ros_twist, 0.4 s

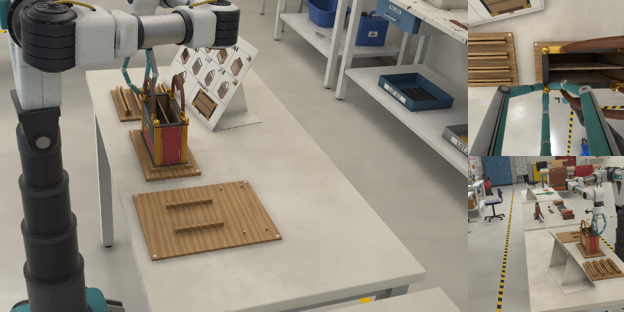R 339 228 160, 0 0 -100, -62 -78 0, 12, tips 0 -12 199, 12 5 199, -11 5 199. Base. Camera -138 -1256 909, 41 75 -53, 90 -43 8

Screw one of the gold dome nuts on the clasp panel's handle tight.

twist: {linear: {x: 0.001, y: 0.002, z: 0.000}, angular: {x: 0.00, y: 0.00, z: 0.01}}
gripper: {position: 0.013}
thumb: {thumb_x: 0.000, thumb_y: -0.031, thumb_z: 0.010}
index: {index_x: 0.040, index_y: 0.013, index_z: 0.013}
middle: {middle_x: -0.035, middle_y: 0.021, middle_z: 0.013}
cmd_vel: {linear: {x: 0.000, y: 0.000}, angular: {z: 0.000}}
